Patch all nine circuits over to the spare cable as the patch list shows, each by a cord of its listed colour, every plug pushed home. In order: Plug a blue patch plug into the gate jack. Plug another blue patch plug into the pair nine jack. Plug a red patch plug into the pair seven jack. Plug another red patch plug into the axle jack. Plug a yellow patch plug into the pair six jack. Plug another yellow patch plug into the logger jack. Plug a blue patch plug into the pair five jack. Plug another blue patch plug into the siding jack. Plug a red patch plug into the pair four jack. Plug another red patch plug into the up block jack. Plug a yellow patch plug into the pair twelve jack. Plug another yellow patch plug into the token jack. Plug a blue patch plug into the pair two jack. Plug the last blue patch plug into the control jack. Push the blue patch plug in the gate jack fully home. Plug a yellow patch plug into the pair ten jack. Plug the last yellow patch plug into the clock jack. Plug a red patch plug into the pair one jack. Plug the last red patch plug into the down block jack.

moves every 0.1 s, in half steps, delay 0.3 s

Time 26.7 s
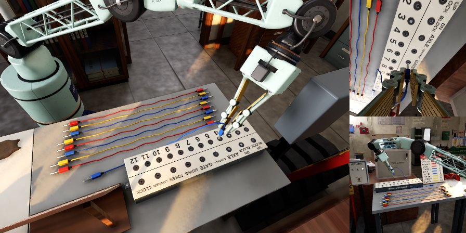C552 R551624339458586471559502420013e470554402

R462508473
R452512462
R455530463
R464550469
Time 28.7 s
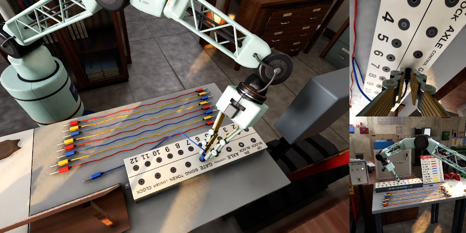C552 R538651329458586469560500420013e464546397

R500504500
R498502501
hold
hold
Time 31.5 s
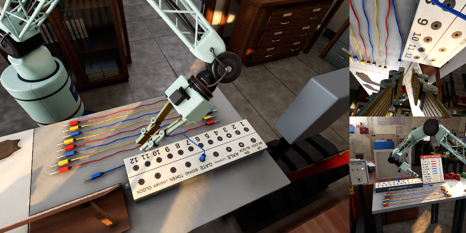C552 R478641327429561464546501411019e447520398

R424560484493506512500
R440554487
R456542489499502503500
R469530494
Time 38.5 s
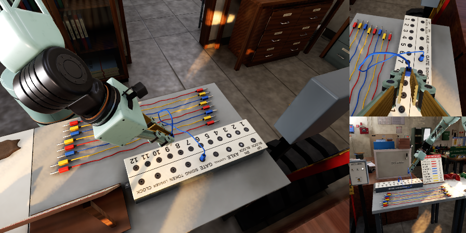C552 R499624326551583523538503407013e390486380

R500556500
R499552498
R497542499
R499534498
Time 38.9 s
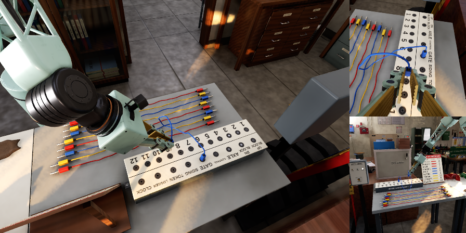C552 R500635326552582524538503408013e394491376

R497524499
R498522501
R498522501
R500524500
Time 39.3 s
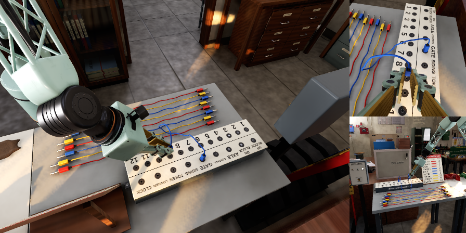C552 R499642326552582524538503408013e396494373

R500530500
R500534500
R500536500
R500534500
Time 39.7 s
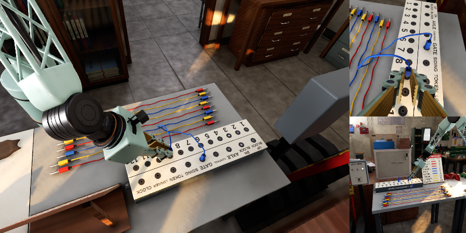C552 R499647326552582524538503408013e398496371

R500526500
hold
R500510500
R501502502
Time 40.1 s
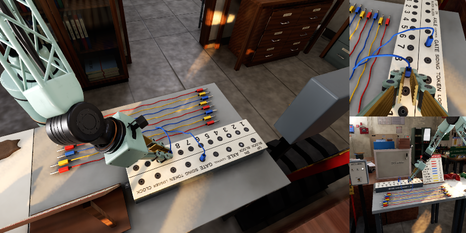C552 R499651326554581524538503407013e399498368

R499500503
hold
R498500501
hold
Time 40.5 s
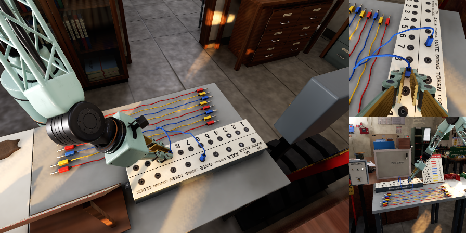C552 R499651326552582524538503407013e399497369

R500500500501498502514
R500500500501500502506
hold
hold
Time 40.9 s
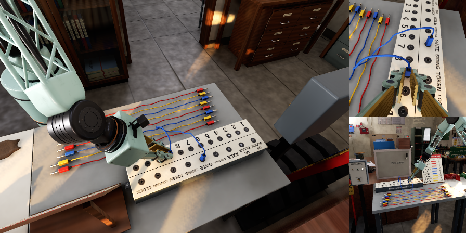C552 R499651326552582524538503408013e399497369

R498498501
R492490498
R484478494
R475464488
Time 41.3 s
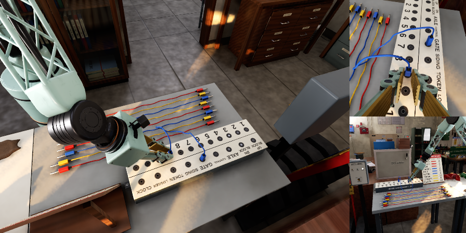C552 R499651326552582524538503407019e399497369

R467452487
R457436486
R448428492500498500500
R446426513501498497500
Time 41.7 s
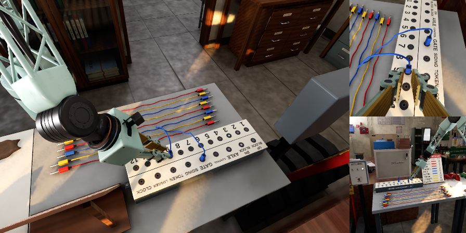C552 R494644324552582524537503407019e394493371

R456436542503498493500
R499464569506500491500
R544490579508500487500
R577510581508498487500
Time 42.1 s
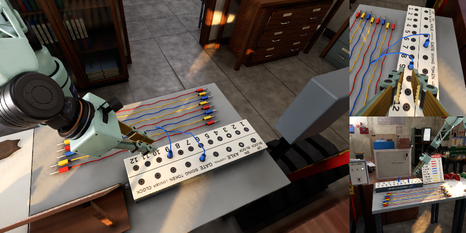C552 R484629327555580524538502407019e382484379

R584512573509498484500
R590518567508498483500
R592522560508498483500
R594528559508500483500
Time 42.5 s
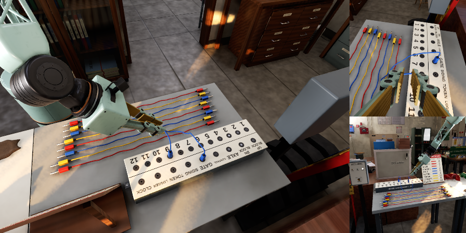C552 R496629343561574527538503407019e387483384

R593538555508500480500
R592544556508500480500
R591550554506502481500
R583554554506502481500
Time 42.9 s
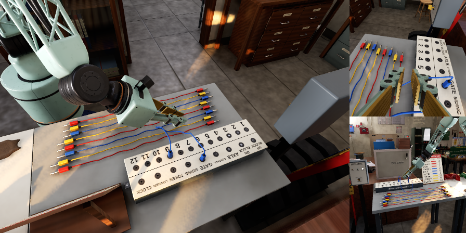C552 R515634355569566531539503408019e400490383

R578562551506502481500
R568564546506500484500
R560564541504500485500
R546556532
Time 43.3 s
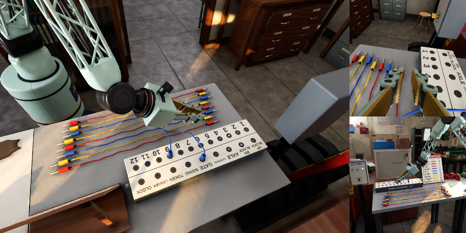C552 R533646366575557534539503408019e416501381

R536548524
R523532516
R514526510
R508512504
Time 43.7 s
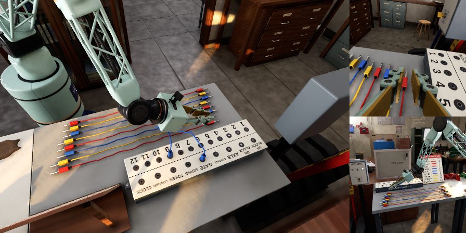C552 R543657373578551535540502408019e429512379

hold
hold
hold
R497510499
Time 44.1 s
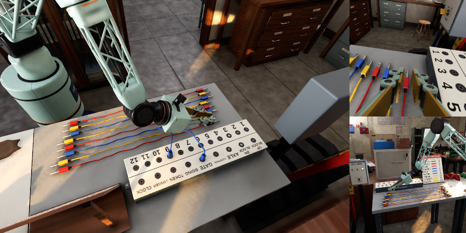C552 R545660375579551535539502408019e431515379

R496520498
R498530497
R501530497
R502524499
R500518500
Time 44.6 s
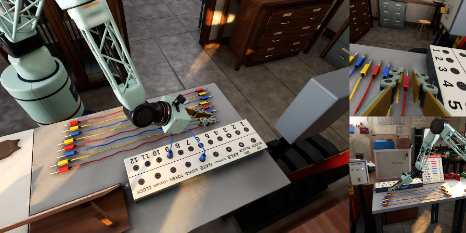C552 R545663374579551535539502408019e433518378

hold
hold
hold
R500500500500500500481
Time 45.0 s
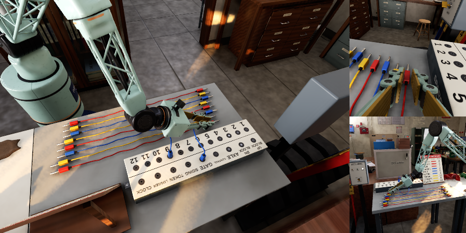C552 R545668374579551535539502408019e435521376

hold
hold
hold
hold
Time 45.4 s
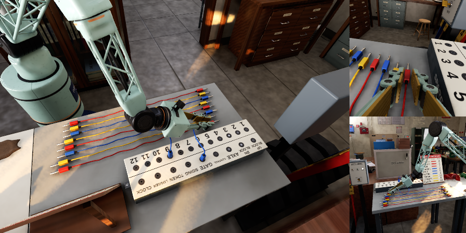C552 R545668374579551535539502408017e435520376

hold
R499486498
R499470498
R496452498498498504500
R496444498495498511500
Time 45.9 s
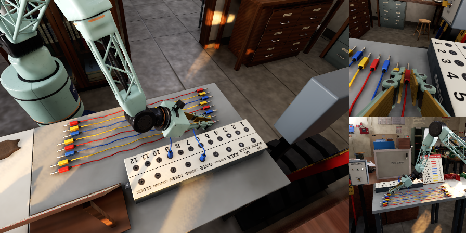C552 R545667374579550535539502408013e434520376

R496438498491496518500
R499444498485496527500
R501452494483496531500
R500458493483496531500
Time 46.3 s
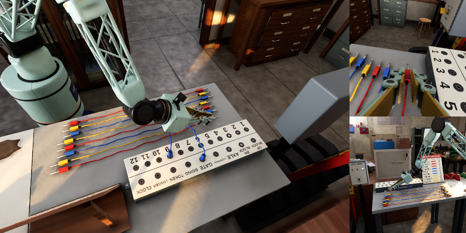C552 R544656374575556534540502408013e428510382

R500462490483496529500
R502464489484496526500
R503468491485498525500
R505468489485498525500
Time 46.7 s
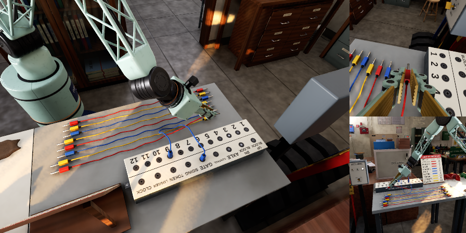C552 R544647372561574529543500410013e422500392

R503468491485496525500
R503468491484496526500
R504466488483496529500
R504464485480496531500
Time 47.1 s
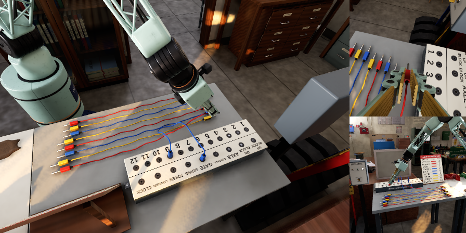C552 R545640370546586523546499411013e422496398

R505466482479496534500
R505468482479496534500
R505470479479496534500
R504470481479496536500
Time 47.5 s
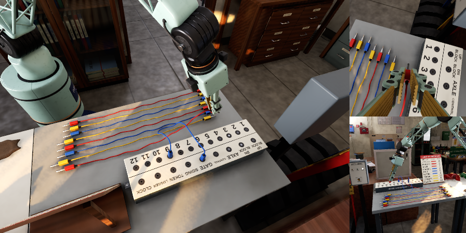C552 R545633367527595513549498413013e426497403

R501472480479496536500
R500478478479496536500
R499482477479494536500
R496488476479494536500
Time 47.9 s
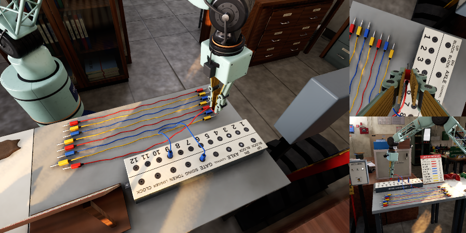C552 R546626363504600500552498415013e436505407

R493494476479496536500
R493498476478496535500
R494502477479496534500
R489506476481496532500
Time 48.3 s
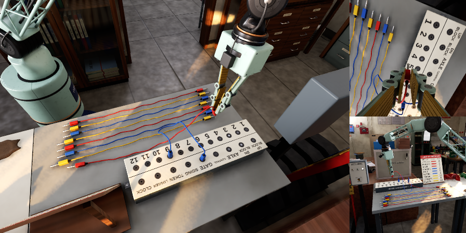C552 R545623358481597487555500417013e448517408

R485508474483496529500
R482508474488496521500
R483508475493498512500
R486508480497500507500
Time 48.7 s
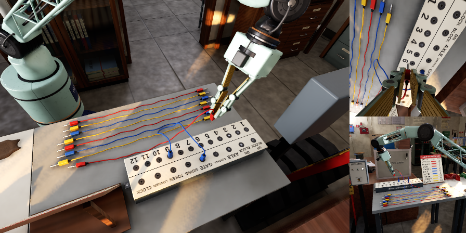C552 R543623352463589475558501418013e459531410

hold
hold
hold
hold
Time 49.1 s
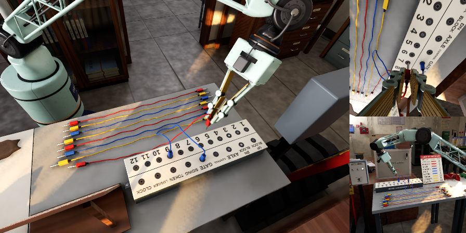C552 R541625348458586472558502418013e461534408

hold
hold
R487502492
R475506481
R460510469
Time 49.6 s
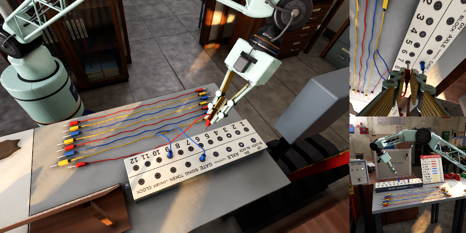C552 R541625348458586472558502419013e461534409

R452516465
R455534466
R466552472
R483562485
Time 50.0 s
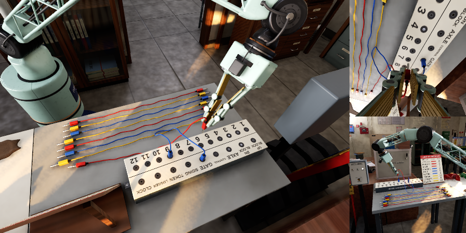C552 R535626344457586472558502419013e456529406

R492558496
R498544501
R499534503
R501522502
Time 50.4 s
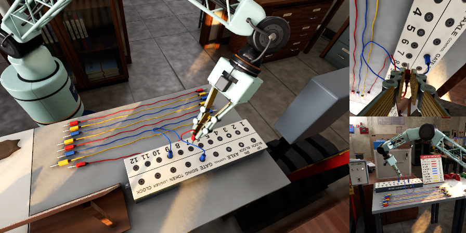C552 R528637339457586472558502418013e456529403

R501520502
R500520500
R499524498
R499532498
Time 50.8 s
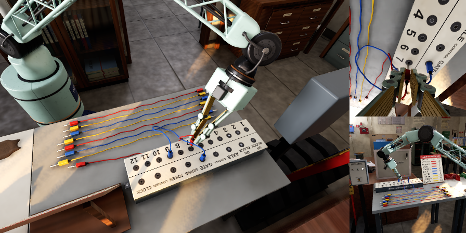C552 R528644339457586472558502419013e457530403

R499536498
R499536498
R500538500
R498528501
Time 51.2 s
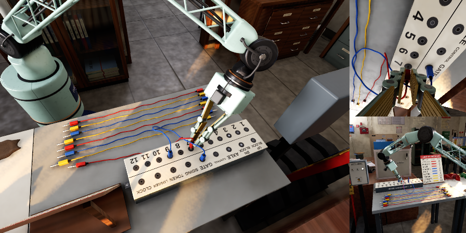C552 R528649339458586472558502419013e458532402

hold
R497512499
R497504499
R497502499
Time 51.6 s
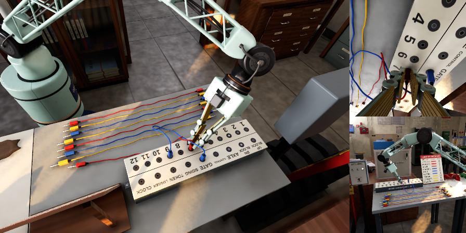C552 R528652339457585471558501418013e459534403

hold
R498502501502500499500
hold
hold
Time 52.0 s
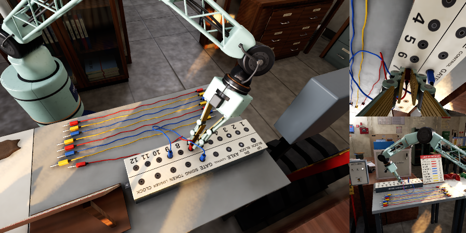C552 R528652339458586471558501419013e458532403

R500502500501500502514
R500502500501500502506
hold
hold
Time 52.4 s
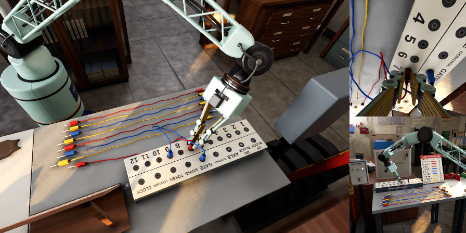C552 R528652339458586471558501419013e458532403

R500500500
hold
hold
hold
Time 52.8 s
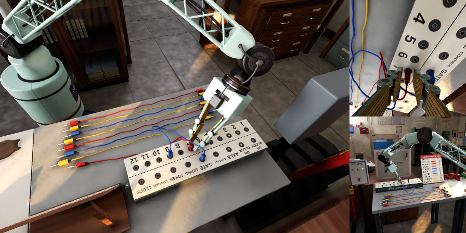C552 R528652339458586471558502419027e458533402

R500498500
R503490505
R507476510
R512460518
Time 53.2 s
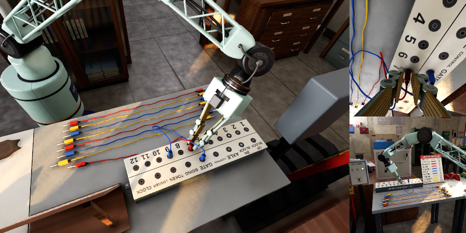C552 R528652339458586471558502419019e458533402

R511450526
R493440536498502501500
R466434538498504504500
R432442525495508511500
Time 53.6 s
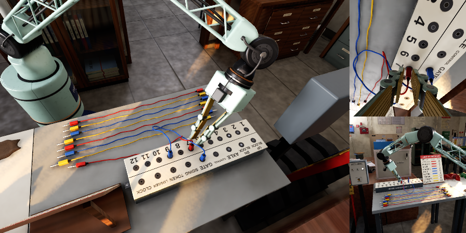C552 R530644343458586471558502419019e457530405

R408462507494512516500
R393482493494514519500
R389490484495516521500
R392502477495516521500
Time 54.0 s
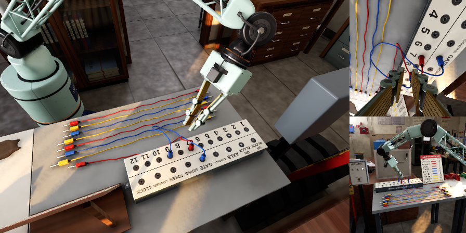C552 R518634348453583470555501416019e450519410

R394510473493516522500
R394514473493516522500
R394522469492516520500
R395526467492514520500
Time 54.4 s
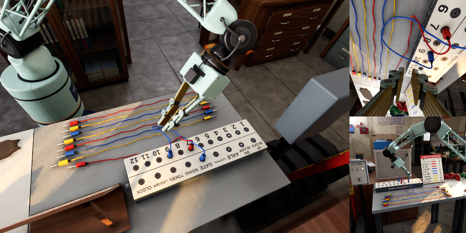C552 R495633344440575471546503411019e445514407

R395530470492514520500
R398538471492514520500
R399544472492514520500
R403552475492514520500
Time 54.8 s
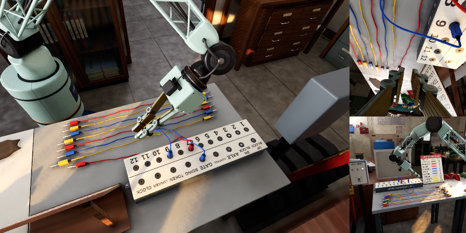C552 R473638337429565474537502407019e442514401

R407560477494514519500
R418562479494512516500
R427560482495508511500
R442552489497504507500
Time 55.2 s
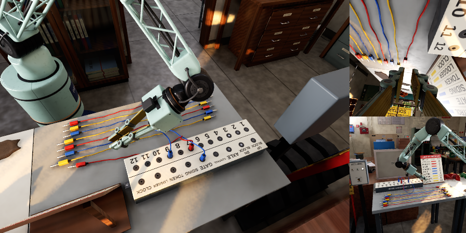C552 R453649332419554478527501404019e443519392

R452542494499502503500
R468532495
R478522496
R491512497
